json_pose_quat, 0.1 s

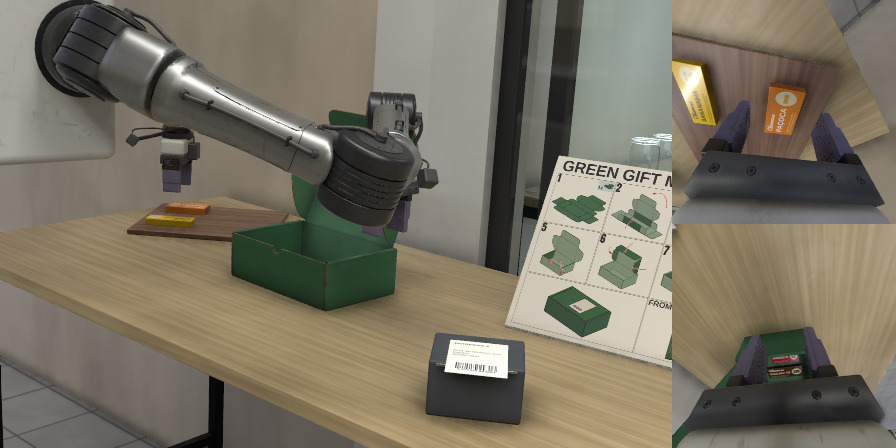R 488 -255 162, 0 0 -100, -98 -19 0, 46. L 488 536 77, 0 0 -100, 64 77 0, 76. Base. Camera -423 -1490 532, 54 81 -24, 84 -54 4
{"right": {"position": [0.488, -0.255, 0.162], "rotation": [0.000, 0.771, -0.637, 0.001], "gripper": 0.046}, "left": {"position": [0.488, 0.536, 0.077], "rotation": [0.002, -0.338, -0.941, 0.000], "gripper": 0.076}, "base": [0.000, 0.000, 0.000]}

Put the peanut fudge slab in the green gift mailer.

{"right": {"position": [0.488, -0.256, 0.162]}, "left": {"position": [0.487, 0.537, 0.043], "rotation": [0.002, -0.342, -0.940, 0.000]}}
